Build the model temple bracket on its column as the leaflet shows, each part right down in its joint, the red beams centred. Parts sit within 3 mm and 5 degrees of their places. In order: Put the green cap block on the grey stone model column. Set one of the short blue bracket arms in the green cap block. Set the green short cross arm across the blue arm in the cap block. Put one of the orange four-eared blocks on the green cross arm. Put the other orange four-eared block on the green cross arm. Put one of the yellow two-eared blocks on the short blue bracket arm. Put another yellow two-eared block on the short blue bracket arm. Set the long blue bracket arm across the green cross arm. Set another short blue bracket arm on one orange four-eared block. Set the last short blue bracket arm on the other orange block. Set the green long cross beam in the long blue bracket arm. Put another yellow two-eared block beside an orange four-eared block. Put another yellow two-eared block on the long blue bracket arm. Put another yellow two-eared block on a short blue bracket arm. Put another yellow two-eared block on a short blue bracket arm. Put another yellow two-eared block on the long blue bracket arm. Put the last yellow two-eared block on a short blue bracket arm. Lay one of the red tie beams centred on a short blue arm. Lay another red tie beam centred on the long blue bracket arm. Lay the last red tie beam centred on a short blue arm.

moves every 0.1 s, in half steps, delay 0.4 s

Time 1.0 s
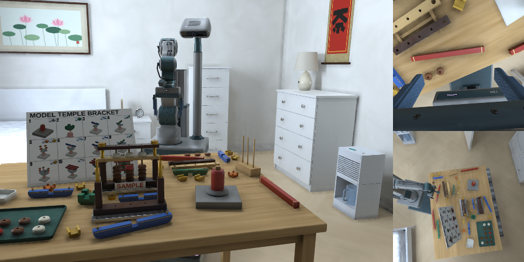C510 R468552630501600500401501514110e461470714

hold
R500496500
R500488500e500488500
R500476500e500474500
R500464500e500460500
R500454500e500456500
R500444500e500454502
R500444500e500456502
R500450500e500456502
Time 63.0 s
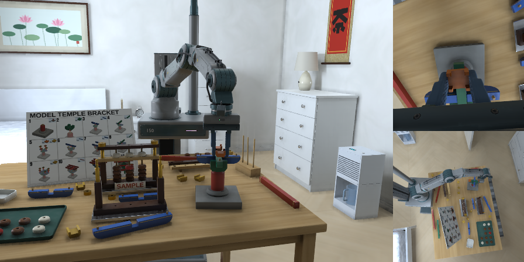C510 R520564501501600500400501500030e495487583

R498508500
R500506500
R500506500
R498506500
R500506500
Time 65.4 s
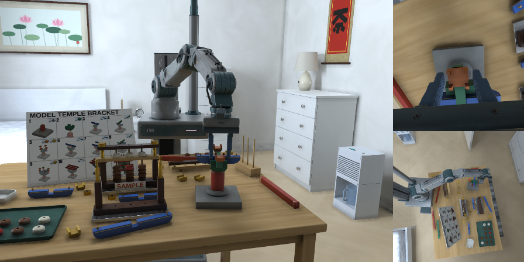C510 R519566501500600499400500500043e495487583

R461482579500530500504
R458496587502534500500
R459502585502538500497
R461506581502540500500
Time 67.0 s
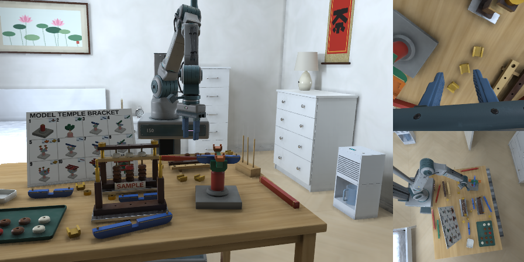C510 R495563551500600499434501575049e491445616

R489576511
R492566505
R494554503
R496542504
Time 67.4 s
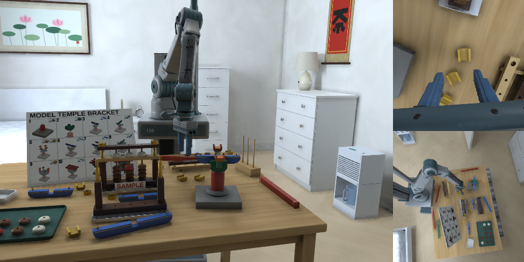C510 R490581560500600500447501585046e492450610

R496530502
R498516502
hold
hold
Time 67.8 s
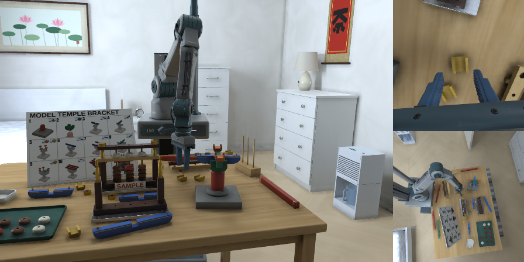C510 R488595561500600500448500585046e492457601

R500500500
R500502500500500500503
R498508500
R498516500500500500495
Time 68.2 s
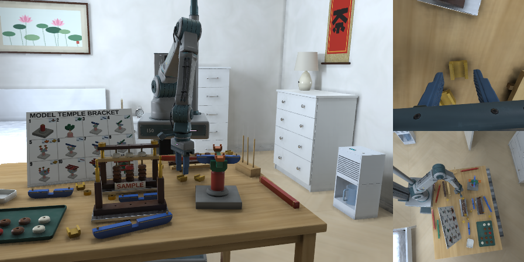C510 R488599562500600500448501585046e491460598

R498524500
R500526500
R500524500
R500522500
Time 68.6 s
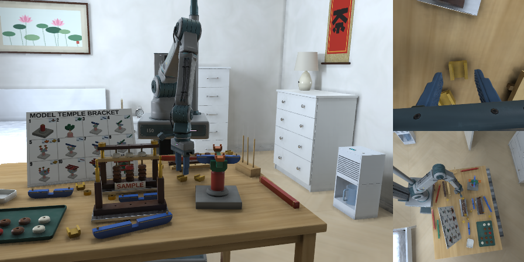C510 R488600562500600499448501585049e491460598

R500520500
R500516498
hold
hold
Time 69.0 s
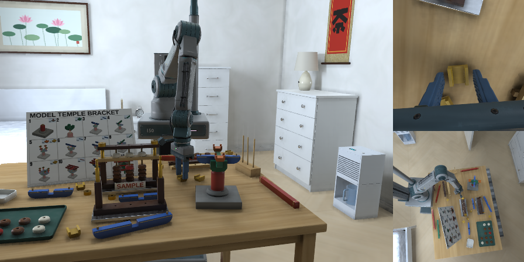C510 R487605562500600500448500585044e490464595

hold
R500500500500500500495
hold
R500500500500500500495
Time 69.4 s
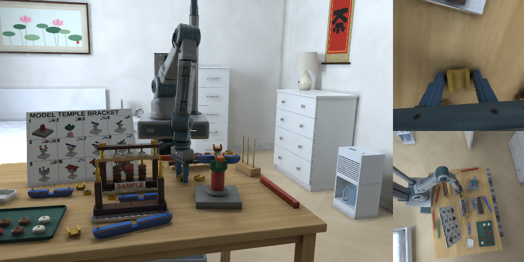C510 R487608562500600500448500585044e490467593

hold
R498500502500500500495
hold
R500500500500500500495
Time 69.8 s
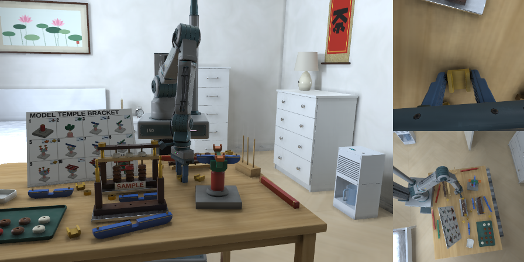C510 R488608562500600500448501585033e490467593

hold
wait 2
R500488500
R502474500
R502460500
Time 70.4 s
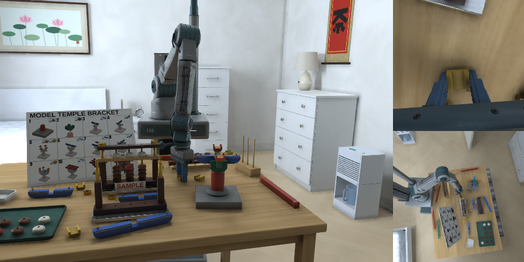C510 R487608562500600500448500585030e490467593

R502452498
R502440498
R504430498
R506418499500502500500
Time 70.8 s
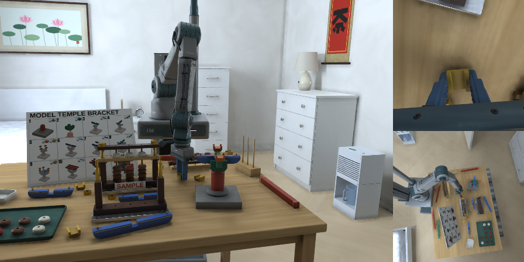C510 R488605562500600500448501585030e490465594

R508410497500506500500
R510402495500510500500
R513398491500514500500
R520398482502516500500
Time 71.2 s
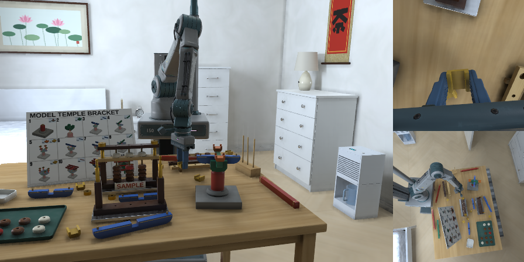C510 R488592561500600499448501585030e491457602

R528402472502520500500
R542414459500522502500
R552428450500522502500
R564450437500522500500
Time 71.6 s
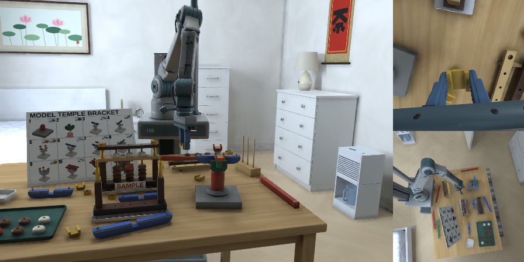C510 R491571560501600499455501589030e492446615

R571472428500524498500
R575490424500524500500
R575500424500522500500
R577504424500522500500
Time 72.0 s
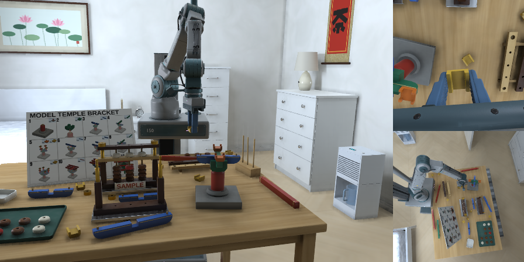C510 R499555551500600500469500595030e495443622

R575504424498520498500
R572508428498518498500
R566512435498514498500
R557520445500512500500
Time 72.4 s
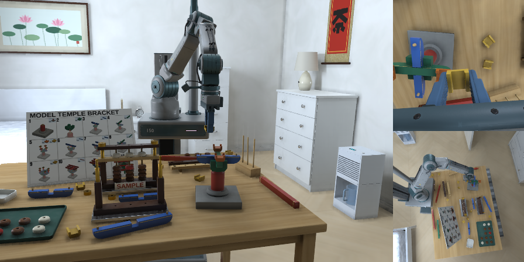C510 R514552535500600500485500599030e503452615

R546526452500508500500
R533534467
R520538478498502498500
R509534491
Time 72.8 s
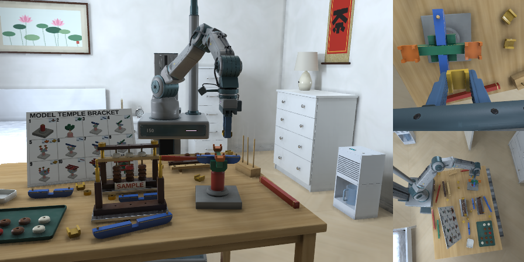C510 R529554521500600500497500600030e510466605

R502528496
R500516500
hold
hold
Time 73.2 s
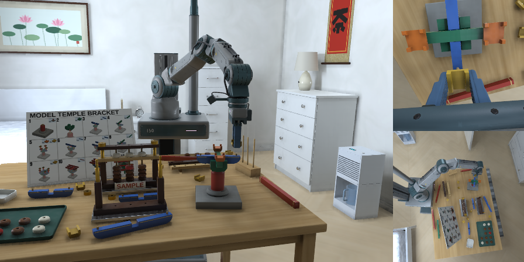C510 R535561515500600500500500600030e512478597

hold
R500502500500500502500
R498504502
R498506502
R500506502
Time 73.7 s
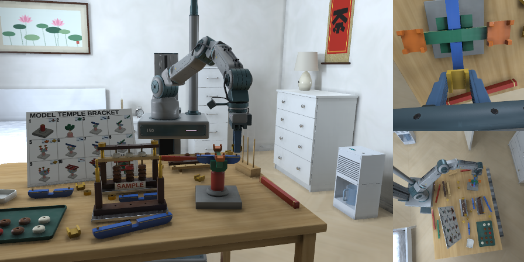C510 R535564515501600500500500600030e512480597

R500508500
R500508500
R498508500
R500508500
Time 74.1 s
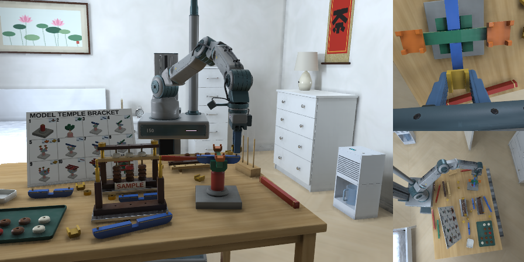C510 R535565515500600499500501600030e513480597

R500508500
R500508500
hold
hold
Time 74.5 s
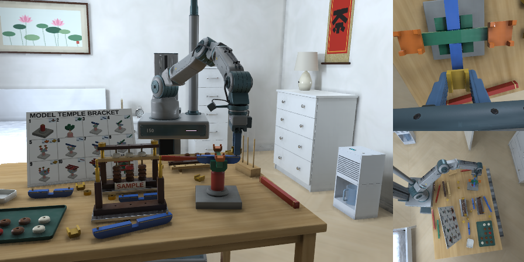C510 R535566515500600499500501600030e513481597

hold
R500500500500500500514
hold
hold
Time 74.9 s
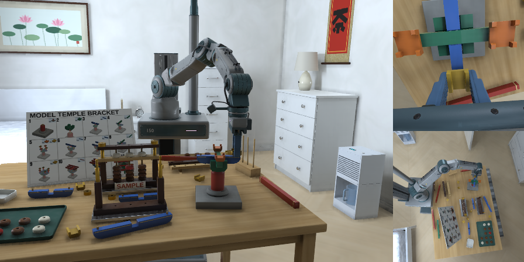C510 R535568515500600499500501600030e513481596

hold
hold
hold
R500488500
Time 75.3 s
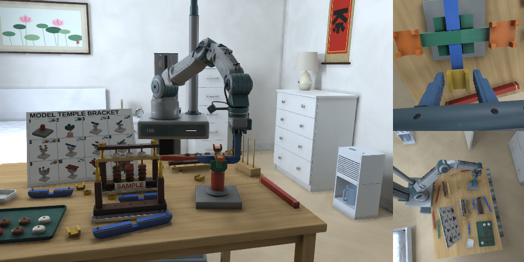C510 R535568515500600499500501600044e513481596

R498476500
R498462500
R496456504
R486452517500504500500e500466522
R471458534500506500500e501450536
R455472550500508500500e496436546
R444488563500510500500
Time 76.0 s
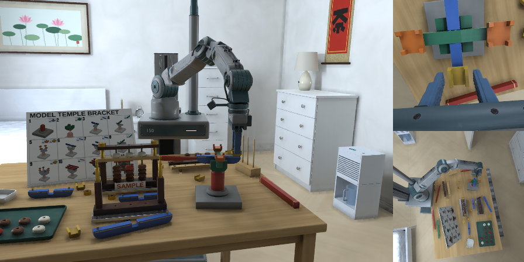C510 R534564515500600499500501600044e513479597

R435504573500512502500
R431512578502514502500
R431516578502516500500
R429516576500518500500
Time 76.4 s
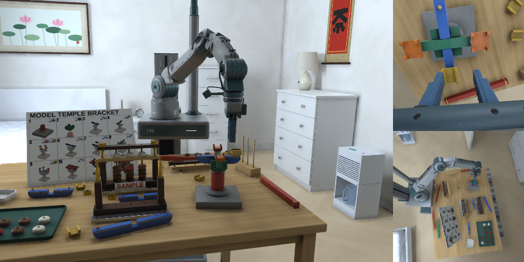C510 R529556521500600499504501600044e512470604

R429516578500520500500
R431514578500520500503
R429516578502520500500
R429516578502520500496
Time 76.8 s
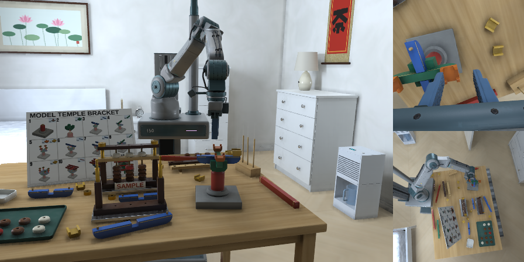C510 R514558538500600499515501599044e508454616

R429516578500520500500
R429516578500520500500
R429518578500518502500
R431524576502518502500
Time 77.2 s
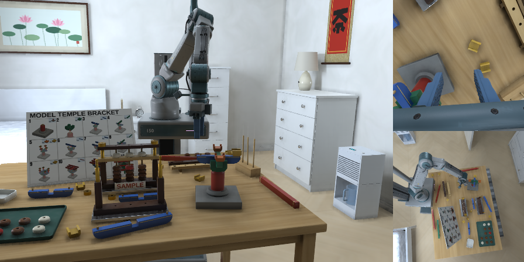C510 R502561552500600499527501596047e503447622

R433532573502518500500
R434540569500518500500
R436550565500516500500
R440560561500514500500
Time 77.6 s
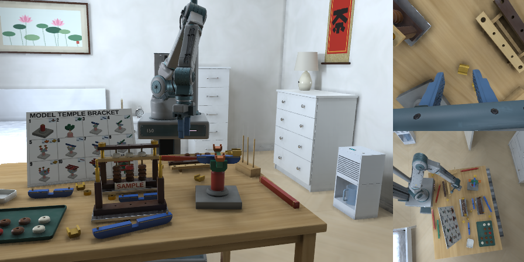C510 R487565568500600499540501592044e496441628

R447566552500512500500
R454570542500508500500
R463566533500504500500
R470562525
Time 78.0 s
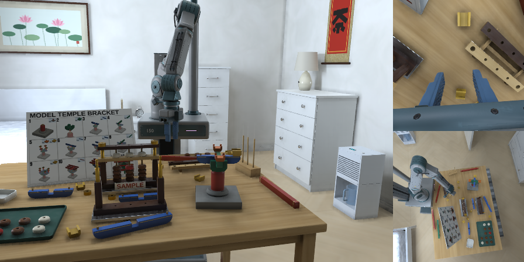C510 R474572583500600499551501586044e489438627

R478552518
R481544516502502500500e376532449
R485534513e389534462
R489528509500500500500
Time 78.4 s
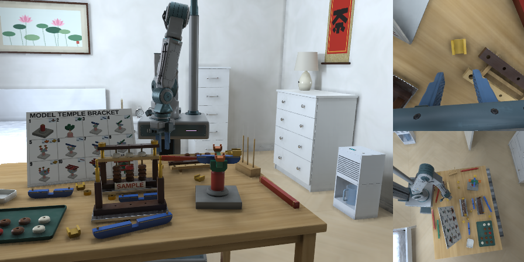C510 R464586592500600499556501583044e477443613

R496518504
hold
hold
hold
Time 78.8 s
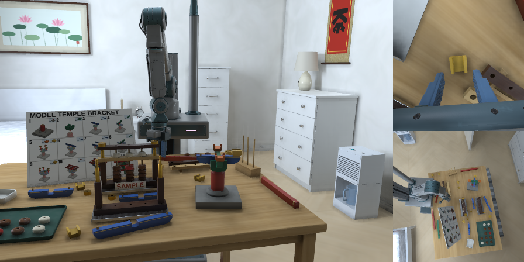C510 R460596595499600500557500582044e454450602

R498502500
R498510500
R498518502
R498526500500500498500
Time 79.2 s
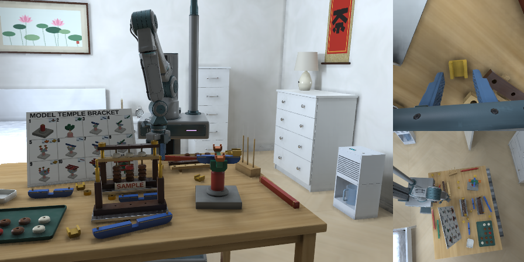C510 R460598596499600500557501582044e446452600

R500528500
R502528500
R502524500
R500520500
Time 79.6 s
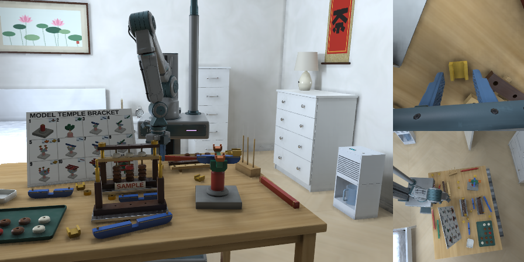C510 R459601596499600500557501582044e441456597

R500516500
R500510500
hold
hold
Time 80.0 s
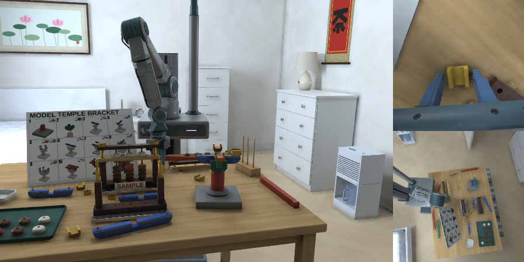C510 R460606596500600500557500582044e437462594

R500500500500500500495
hold
R500500500500500500495
hold
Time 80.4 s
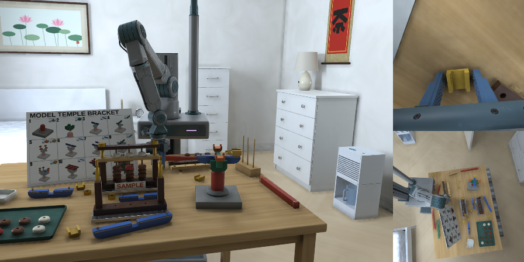C510 R460608596500600500557500582044e435465593

R500500500500500500495
hold
R500500500500500500495
hold
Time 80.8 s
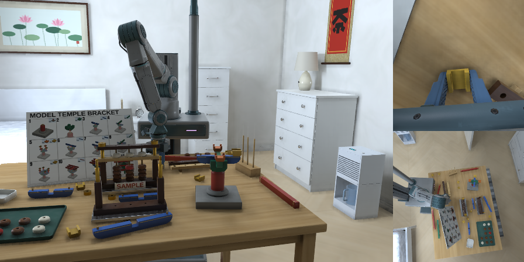C510 R460608596500600500557500582033e435465593

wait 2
R500488500
R500474498
R500458496
R503452494
R505456492
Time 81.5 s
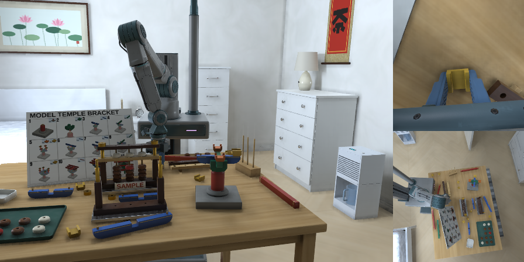C510 R460608596500600500557500582030e435465593

R507464493
R507470491
R509470491
R513464485500498500500
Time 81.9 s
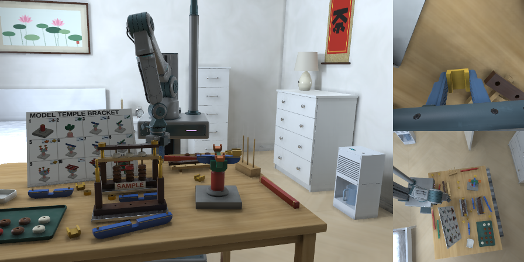C510 R460600595500600499557500582030e443455598

R520452480500494502500
R526444476500492502500e599474565
R530436473500492502500
R533424467500488500500
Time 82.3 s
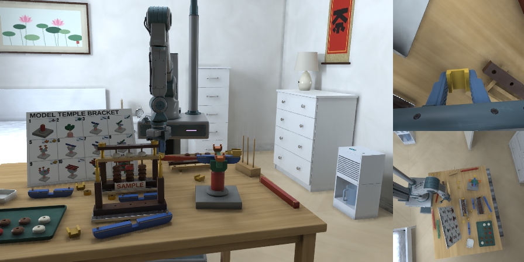C510 R461593593501600500557500582030e461448604

R542412459500484500500
R544410456500482500500
R545418448500480502500
R548428436500480500500
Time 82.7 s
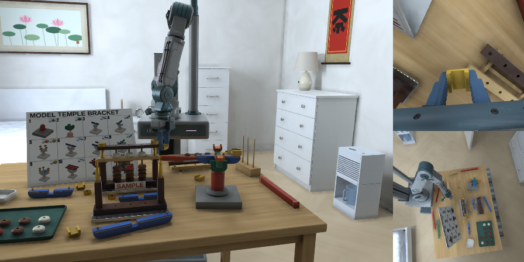C510 R467581588500600499552500585030e483442616

R551440422500478500500
R550454412500478500500
R546470406500478500500
R545482403500478500500
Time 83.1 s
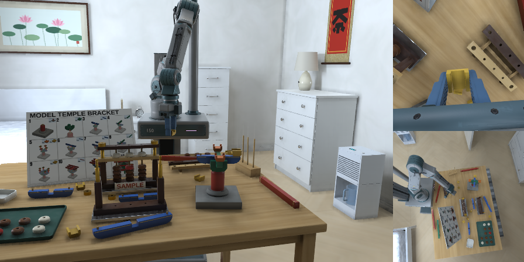C510 R476563578500600499541501591030e489436632

R545492401500478500500
R543496399500480498500
R543500399498480498500
R541498397498482498500
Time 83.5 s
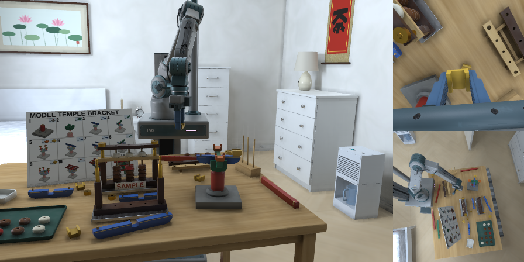C510 R486555560500600500526500596030e494439630

R541500401498482500500
R540504407498486500500
R535514417498488500500
R530522428500490498500
